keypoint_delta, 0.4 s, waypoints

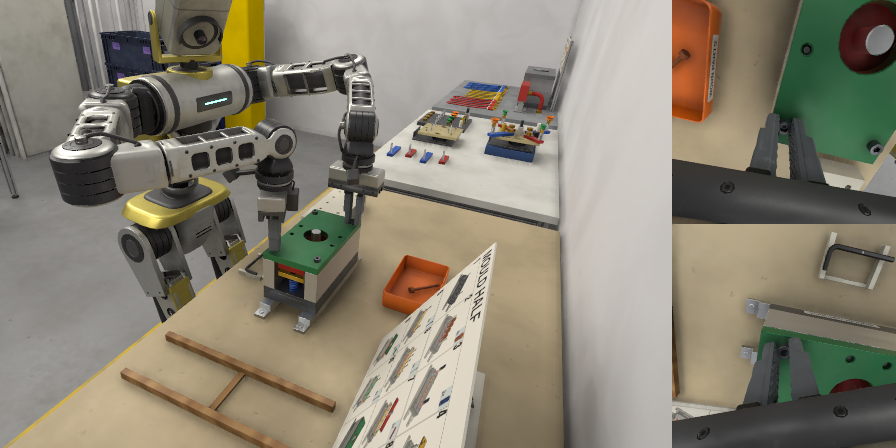R -92 442 732, 0 100 0, 0 0 100, 12. L 66 443 853, 0 100 0, -93 0 38, 12. Base. Camera 1436, 3 47 88, 100 -6 0

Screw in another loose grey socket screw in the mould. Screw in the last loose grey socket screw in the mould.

R501499500483501519514501482 L500500500523500507476500493 B500500500
